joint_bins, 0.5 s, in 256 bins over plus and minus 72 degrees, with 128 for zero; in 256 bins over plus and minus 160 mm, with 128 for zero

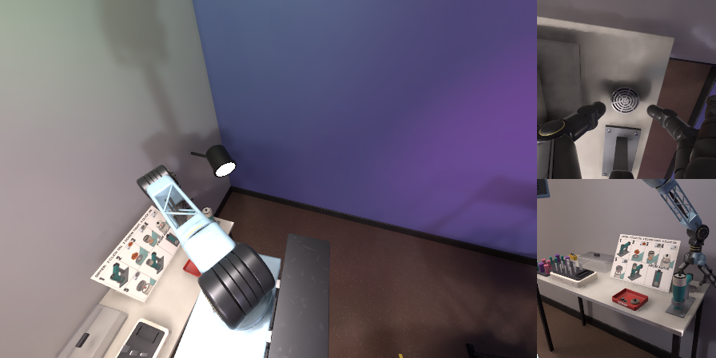R joints 34 92 -8 49 13 40 47, 715 -500 61, 0 0 -100, 0 -100 0, 68, tips 0 -47 174, 30 125 157, 0 45 176, -30 124 157. Torso joints 883. Camera -43 125 1234, 15 -67 -73, -98 -21 0

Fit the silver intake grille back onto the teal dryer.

128 136 128 118 128 130 129 103 128 132 122 128 128 128 128 124 121 128 128 128 128
